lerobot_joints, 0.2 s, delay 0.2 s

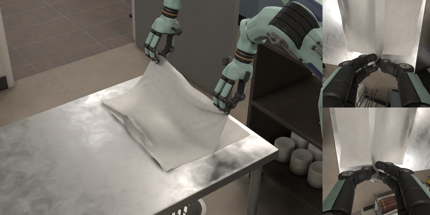R joints 15 54 7 51 -29 71 -75, 811 -349 144, 24 24 -94, 67 67 34, 0, tips 0 -9 174, 15 6 173, -15 7 174. L joints -19 49 31 105 140 -82 -26, 518 -40 149, 24 24 -94, -67 -66 -34, 0, tips 0 8 174, 15 -7 174, -15 -5 173. Torso joints 585. Camera 483 1478 1191, 14 -81 -57, -99 -17 0
{"right_j1.pos": 14.8, "right_j2.pos": 54.0, "right_j3.pos": 6.8, "right_j4.pos": 50.8, "right_j5.pos": -29.4, "right_j6.pos": 71.3, "right_j7.pos": -75.1, "right_grip.pos": 0, "right_thumb_x.pos": 0.0, "right_thumb_y.pos": -9.1, "right_thumb_z.pos": 174.3, "right_index_x.pos": 15.2, "right_index_y.pos": 6.2, "right_index_z.pos": 173.0, "right_middle_x.pos": -15.2, "right_middle_y.pos": 7.2, "right_middle_z.pos": 173.7, "left_j1.pos": -18.9, "left_j2.pos": 48.5, "left_j3.pos": 30.9, "left_j4.pos": 105.0, "left_j5.pos": 139.8, "left_j6.pos": -81.9, "left_j7.pos": -25.9, "left_grip.pos": 0, "left_thumb_x.pos": 0.0, "left_thumb_y.pos": 8.1, "left_thumb_z.pos": 173.7, "left_index_x.pos": 15.2, "left_index_y.pos": -7.1, "left_index_z.pos": 173.6, "left_middle_x.pos": -15.2, "left_middle_y.pos": -5.5, "left_middle_z.pos": 172.8, "t1.pos": 584.7}

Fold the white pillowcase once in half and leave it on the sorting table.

{"right_j1.pos": 14.5, "right_j2.pos": 50.5, "right_j3.pos": 6.8, "right_j4.pos": 51.4, "right_j5.pos": -29.7, "right_j6.pos": 74.8, "right_j7.pos": -76.3, "right_grip.pos": 0, "right_thumb_x.pos": 0.0, "right_thumb_y.pos": 0.2, "right_thumb_z.pos": 169.9, "right_index_x.pos": 15.2, "right_index_y.pos": -1.8, "right_index_z.pos": 168.9, "right_middle_x.pos": -15.2, "right_middle_y.pos": -2.3, "right_middle_z.pos": 169.1, "left_j1.pos": -19.9, "left_j2.pos": 45.9, "left_j3.pos": 31.7, "left_j4.pos": 103.8, "left_j5.pos": 143.4, "left_j6.pos": -84.3, "left_j7.pos": -27.0, "left_grip.pos": 0, "left_thumb_x.pos": 0.0, "left_thumb_y.pos": -0.5, "left_thumb_z.pos": 170.2, "left_index_x.pos": 15.2, "left_index_y.pos": 1.6, "left_index_z.pos": 169.2, "left_middle_x.pos": -15.2, "left_middle_y.pos": 1.3, "left_middle_z.pos": 169.8, "t1.pos": 584.7}
